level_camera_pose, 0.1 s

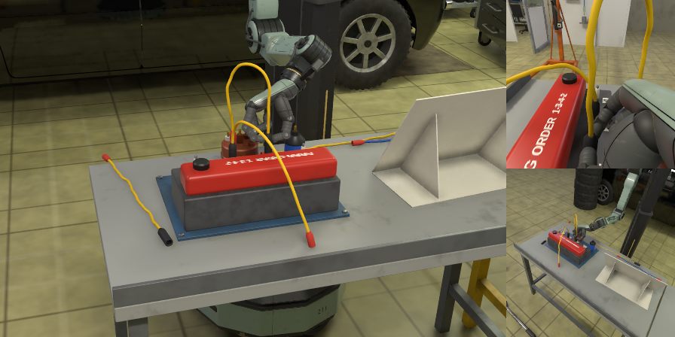R 44 697 1475, 3 83 -56, -99 -3 -10, 5, tips 23 38 128, 24 70 131, 8 54 75, -13 51 67. Base. Camera 843, 1 46 89, 100 -2 0
R511674619503583444401497490005t500500500i500500500m500500500r500500500 B500500500

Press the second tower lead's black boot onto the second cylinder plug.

R511676618503583445401497490000t501515494i503485491
